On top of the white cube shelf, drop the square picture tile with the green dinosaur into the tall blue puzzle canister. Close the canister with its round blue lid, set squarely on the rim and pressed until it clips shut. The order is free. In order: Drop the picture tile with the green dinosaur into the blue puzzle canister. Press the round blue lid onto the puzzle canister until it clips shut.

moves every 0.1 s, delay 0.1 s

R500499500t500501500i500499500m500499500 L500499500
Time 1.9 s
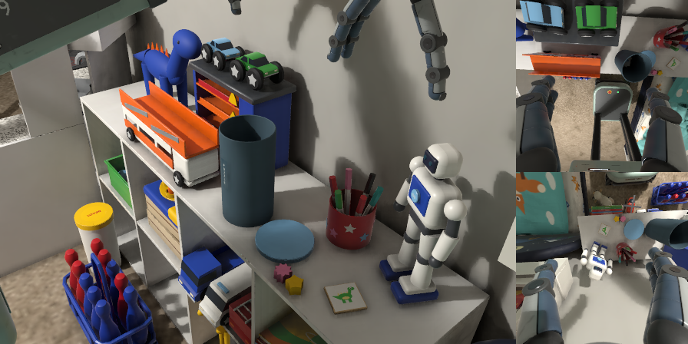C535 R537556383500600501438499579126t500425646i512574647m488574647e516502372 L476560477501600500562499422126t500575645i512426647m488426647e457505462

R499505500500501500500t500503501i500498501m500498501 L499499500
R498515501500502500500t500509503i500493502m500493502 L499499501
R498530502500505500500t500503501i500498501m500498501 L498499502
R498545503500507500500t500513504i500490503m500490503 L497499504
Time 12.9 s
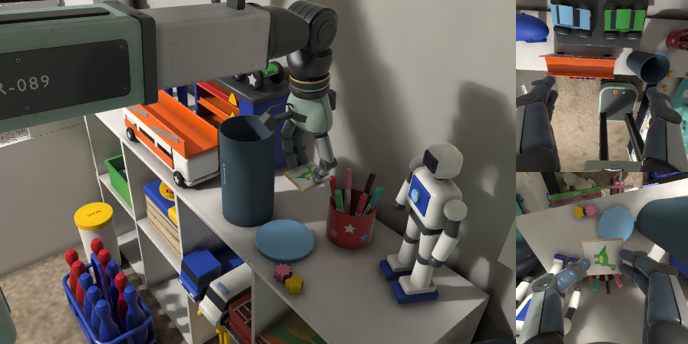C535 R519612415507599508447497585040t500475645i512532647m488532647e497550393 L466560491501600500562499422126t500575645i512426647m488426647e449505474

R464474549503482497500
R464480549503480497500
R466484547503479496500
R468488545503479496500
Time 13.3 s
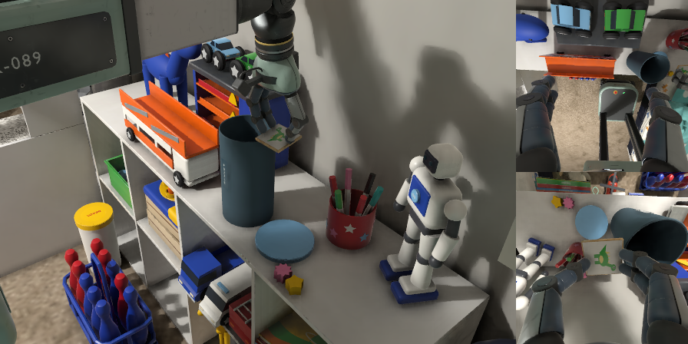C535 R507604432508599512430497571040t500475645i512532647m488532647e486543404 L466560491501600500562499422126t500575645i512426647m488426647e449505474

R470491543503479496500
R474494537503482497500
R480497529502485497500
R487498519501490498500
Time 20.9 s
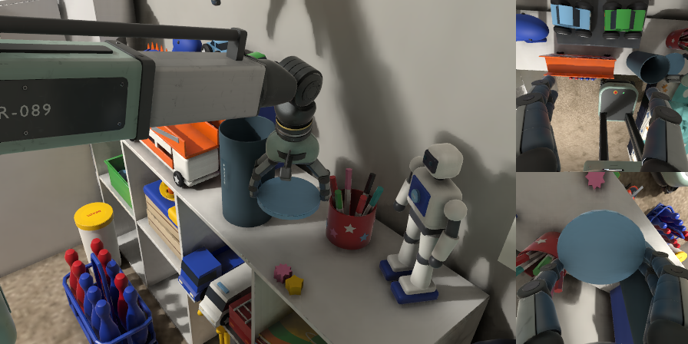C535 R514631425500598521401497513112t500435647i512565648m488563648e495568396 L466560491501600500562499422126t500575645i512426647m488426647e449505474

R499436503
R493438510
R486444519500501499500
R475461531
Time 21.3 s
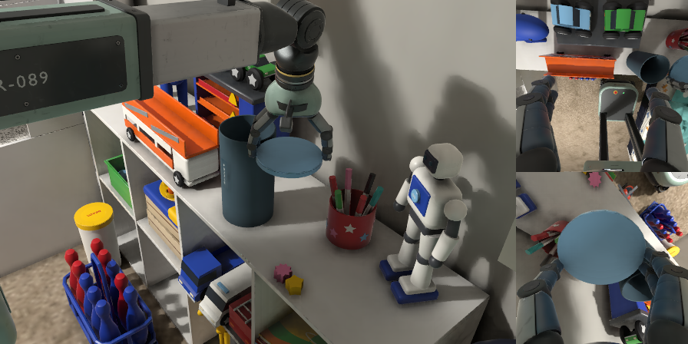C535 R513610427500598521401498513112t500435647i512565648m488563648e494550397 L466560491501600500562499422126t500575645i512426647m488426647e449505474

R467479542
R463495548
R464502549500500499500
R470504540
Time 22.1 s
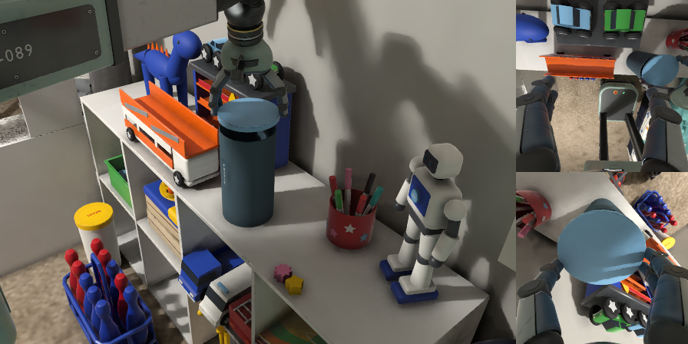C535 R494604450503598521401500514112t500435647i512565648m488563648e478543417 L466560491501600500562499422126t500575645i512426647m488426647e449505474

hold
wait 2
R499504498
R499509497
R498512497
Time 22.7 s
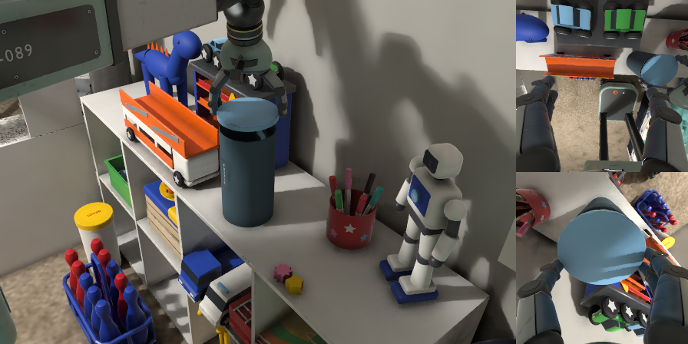C535 R494604451502598521401499514112t500435647i512565648m488563648e478544417 L466560491501600500562499422126t500575645i512426647m488426647e449505474

R499512498
R499510499
R499509499i500493501m500491501
R499508499
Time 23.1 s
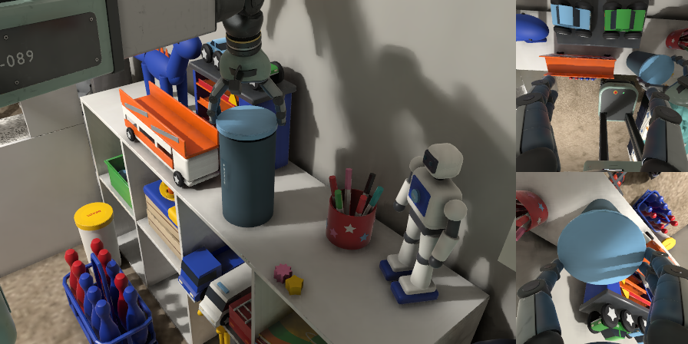C535 R494608450502598521401499514112t500435647i512565648m488563648e477547417 L466560491501600500562499422126t500575645i512426647m488426647e449505474

R499508499
hold
hold
hold
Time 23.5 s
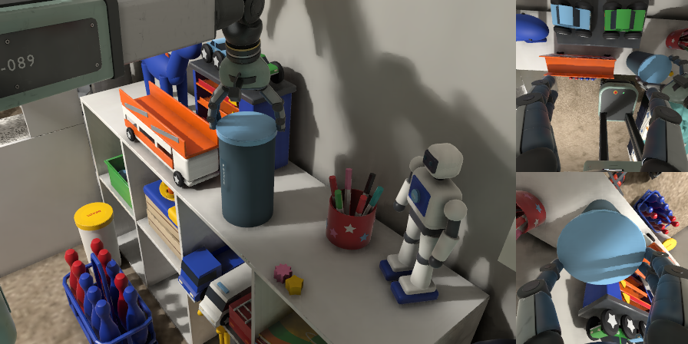C535 R493611450502598521401499514112t500435646i512565647m488562648e477550417 L466560491501600500562499422126t500575645i512426647m488426647e449505474

Rt500508501i500495501m500494501
Rt500503500i500498500m500498500
Rt500499500i500501500m500501500
Rt500497500i500503500m500503500
Rt500495501i500505501m500505501
Rt500493500i500507500m500508500
Ri500504500
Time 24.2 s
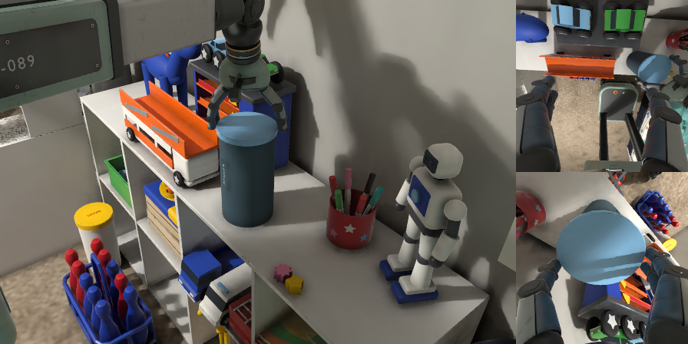C535 R493612450502598521401499514122t500430646i512569647m488567648e477550417 L466560491501600500562499422126t500575645i512426647m488426647e449505474

Ri500502499m500504499
R500498500
R500491500
R500483500
R500480499m500501500
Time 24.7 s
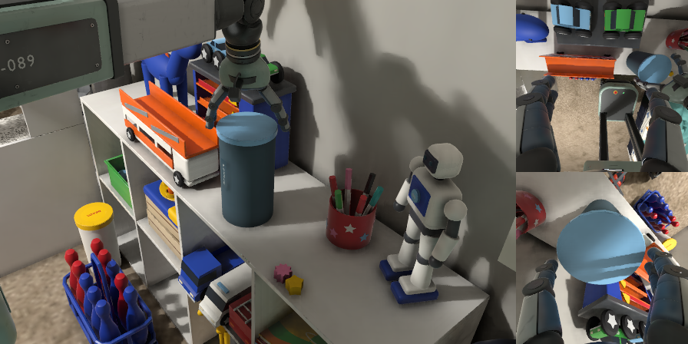C535 R493611450502598521401499514126t500425646i512572647m488572647e477549417 L466560491501600500562499422126t500575645i512426647m488426647e449505474

R500482499t500505500i500494500m500495500
R500489499t500512500i500488500m500489500
R501494499499500500500i500488500
R501499498t500510499i500489500m500490499
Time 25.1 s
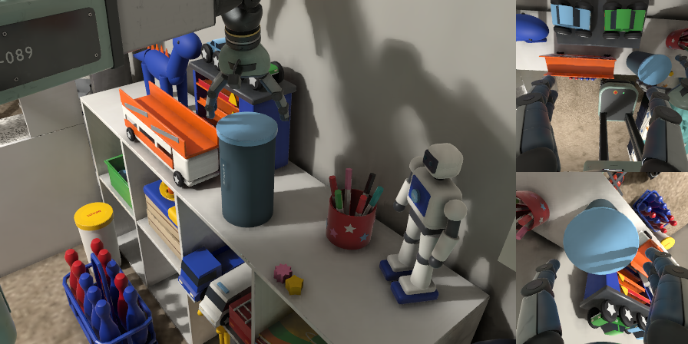C535 R493605450503598521401499514120t500430646i512567647m488567647e477544416 L466560491501600500562499422126t500575645i512426647m488426647e449505474

R501500498498500500500t500507499i500488500m500490499
Rt500506500i500488500m500489500
Rt500506500i500488500m500488500
Rt500507500i500488500m500488500
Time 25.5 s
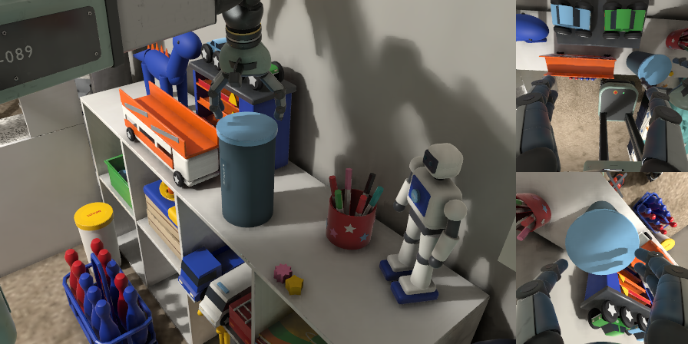C535 R494605449502598519401500514095t500442646i512552647m488554646e477544417 L466560491501600500562499422126t500575645i512426647m488426647e449505474

Rt500508500i500488500m500488500
Rt500508500i500488500m500488500
Rt500509500i500488500m500488500
Rt500509500i500488500m500488500
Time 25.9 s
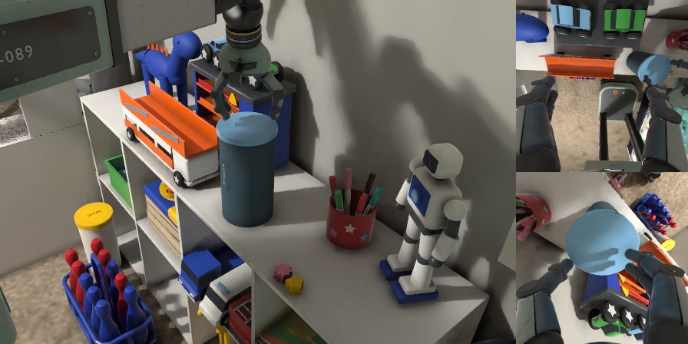C535 R494605449502598519401500514073t500450646i512539647m488541647e477544417 L466560491501600500562499422126t500575645i512426647m488426647e449505474

R500499500t500509500i500488500m500488500
Rt500510500i500495500m500489500
Rt500512500i500495500m500495500
Rt500512500i500497500m500496500
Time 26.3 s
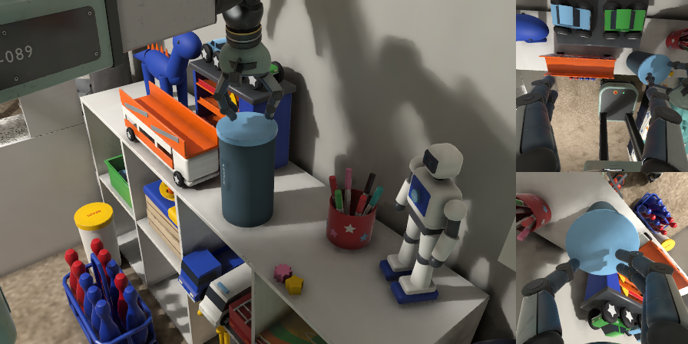C535 R494605449502598519401500514049t500460646i512526647m488527647e477544417 L466560491501600500562499422126t500575645i512426647m488426647e449505474

Rt500512500
Rt500507498i500492498m500492498
Rt500504500i500499500m500499500
Rt500508497i500494498m500494498
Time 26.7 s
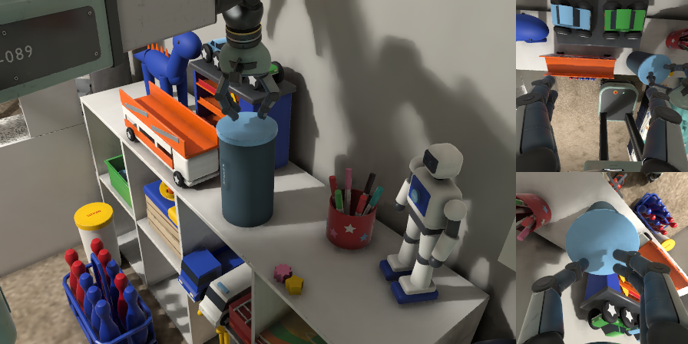C535 R494605449503598519401500514032t500474645i512522646m488523646e477544417 L466560491501600500562499422126t500575645i512426647m488426647e449505474

Rt500501501i500503501m500503501
hold
hold
hold
R501504501
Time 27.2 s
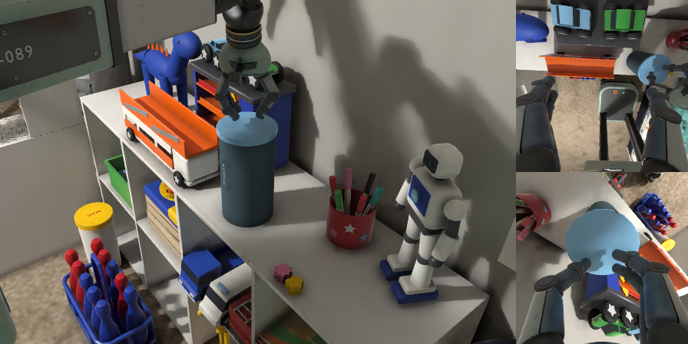C535 R494605449503598519401500514030t500476646i512522647m488523647e477544417 L466560491501600500562499422126t500575645i512426647m488426647e449505474

R501509502
R501512502
R501511501
R500510501
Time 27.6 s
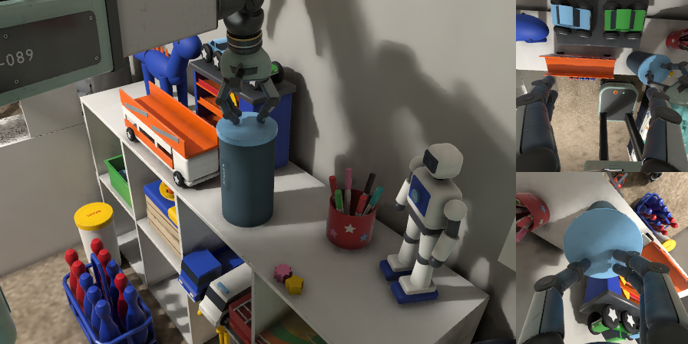C535 R494608450502598519401500514030t500476646i512523646m488523647e478546418 L466560491501600500562499422126t500575645i512426647m488426647e449505474

R501512500
R501514500500500500500
R501516499i500502502
R501516499
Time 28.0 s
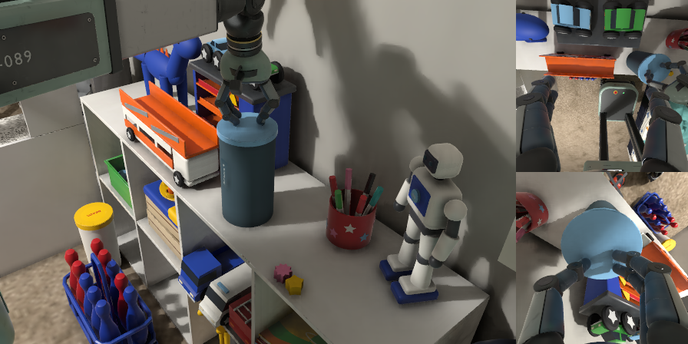C535 R494609450502598519401499514030t500475645i512522645m488523647e478547418 L466560491501600500562499422126t500575645i512426647m488426647e449505474

Ri500502503
R501516500t500503499i500502502m500498499
Rt500507498i500498501m500494498
Rt500512496i500495500m500491497
Rt500516495i500491500m500489497
R501511499t500520493i500487498m500489496
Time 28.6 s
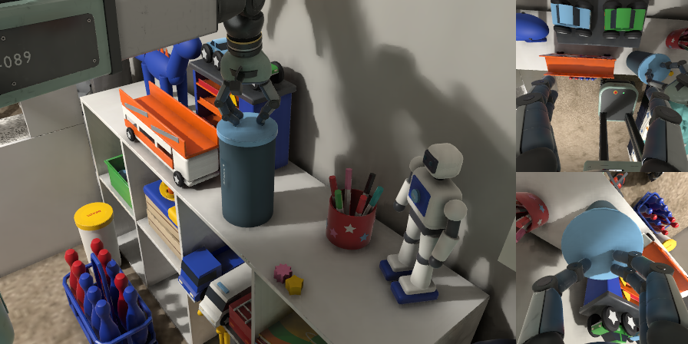C535 R494609450502598519401500514027t500477644i512523643m488518645e478548418 L466560490501600500562499422126t500575645i512426647m488426647e449505474

R503502499t500512496i500490500m500493498
R504491497t500486505i500505506m500511503
R501480494t500482507
R491468484t500475506i500521506m500521504
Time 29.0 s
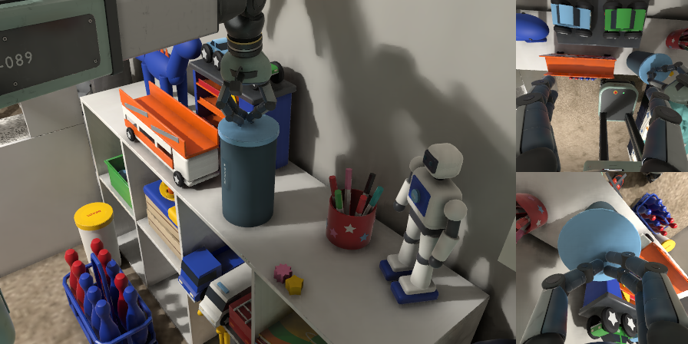C535 R494609450502598519401499515003t500492640i512513642m488510643e478548418 L466560491501600500562499422126t500575645i512426647m488426647e449505474

R482463470t500481502i500518502m500519502
R473465458t500489501i500510500m500511501
R467467452t500484500i500515499m500517500
R467472454t500492500i500507499m500508500
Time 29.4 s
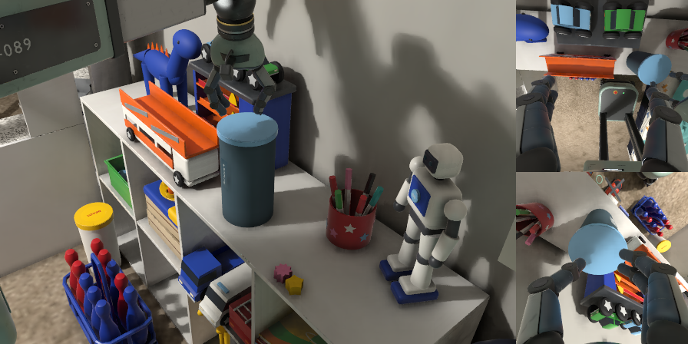C535 R490598441502598519401500514050t500466646i512534648m488532647e473538409 L466560491501600500562499422126t500575645i512426647m488426647e449505474

R473478462t500483499i500517499m500518499
R483485475t500482500i500518500m500518500
R492492487i500516500
R497497495t500491500
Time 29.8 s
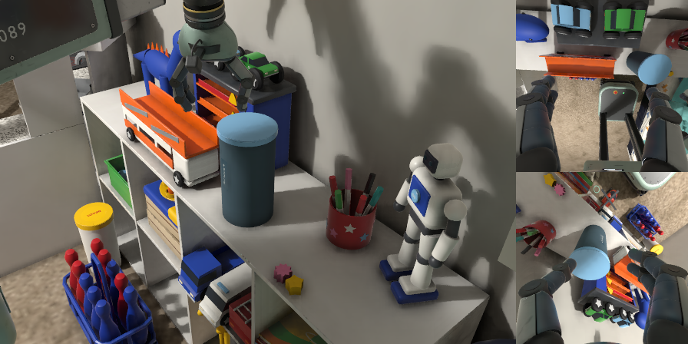C535 R480590428503598520401500514082t500450646i512549647m488549647e464532396 L466560491501600500562499422126t500575645i512426647m488426647e449505474

hold
hold
hold
hold
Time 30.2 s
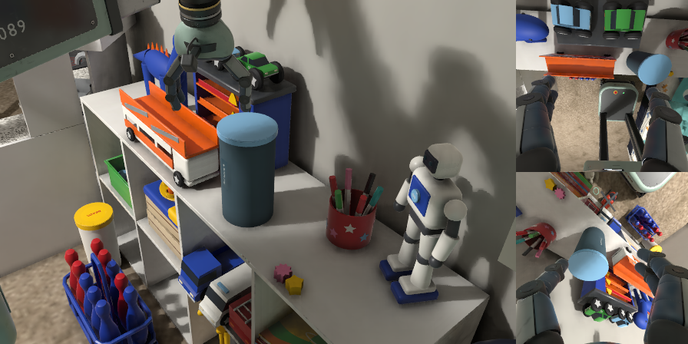C535 R479589426502598519401499514099t500441646i512558647m488557647e463532395 L466560491501600500562499422126t500575645i512426647m488426647e449505474

hold
hold
hold
hold
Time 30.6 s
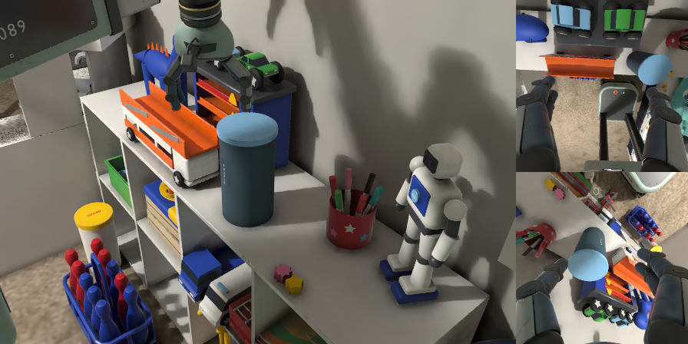C535 R479589426502598519401499514099t500441646i512558647m488557647e463532395 L466560491501600500562499422126t500575645i512426647m488426647e449505474

hold
hold
hold
hold
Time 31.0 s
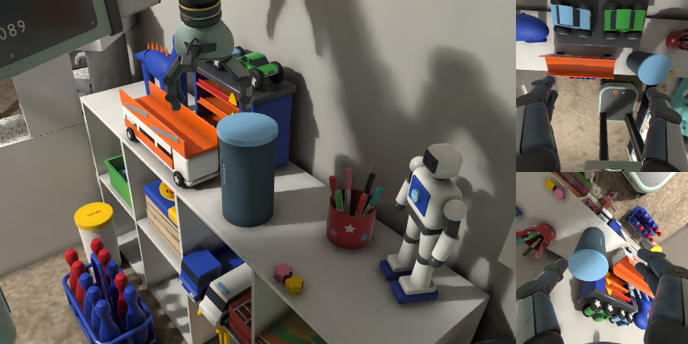C535 R479589426502598519401499514099t500441646i512558647m488557647e463532395 L466560491501600500562499422126t500575645i512426647m488426647e449505474

done
